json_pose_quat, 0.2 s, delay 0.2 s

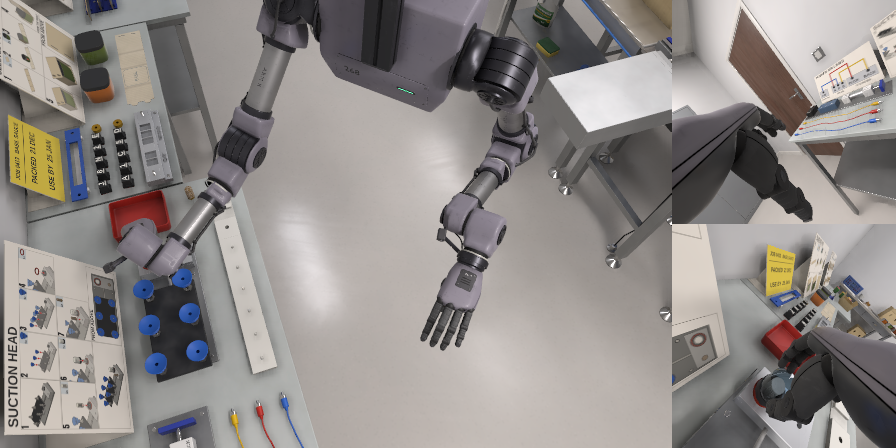R 516 -422 98, 0 1 -100, -54 -84 -1, 47, tips 15 15 124, 23 77 125, 5 78 126, -12 42 58, -28 39 52. L 399 300 221, 50 0 -87, -87 0 -50, 96, tips 15 12 123, 26 -105 124, 5 -106 125, -16 -106 122, -40 -102 103. Base. Camera 847 281 1306, -45 -22 -87, -46 89 1
{"right": {"position": [0.516, -0.422, 0.098], "rotation": [0.003, -0.960, 0.279, 0.000], "gripper": 0.047, "thumb": [0.015, 0.015, 0.124], "index": [0.023, 0.077, 0.125], "middle": [0.005, 0.078, 0.126], "ring": [-0.012, 0.042, 0.058], "little": [-0.028, 0.039, 0.052]}, "left": {"position": [0.399, 0.300, 0.221], "rotation": [0.182, -0.683, 0.682, -0.184], "gripper": 0.096, "thumb": [0.015, 0.012, 0.123], "index": [0.026, -0.105, 0.124], "middle": [0.005, -0.106, 0.125], "ring": [-0.016, -0.106, 0.122], "little": [-0.040, -0.102, 0.103]}, "base": [0.000, 0.000, 0.000]}

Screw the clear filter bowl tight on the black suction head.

{"right": {"position": [0.516, -0.421, 0.097], "rotation": [0.002, -0.989, -0.148, -0.002], "gripper": 0.051, "thumb": [0.015, 0.013, 0.124], "index": [0.024, 0.079, 0.125], "middle": [0.005, 0.081, 0.126], "ring": [-0.012, 0.040, 0.065], "little": [-0.027, 0.038, 0.059]}}
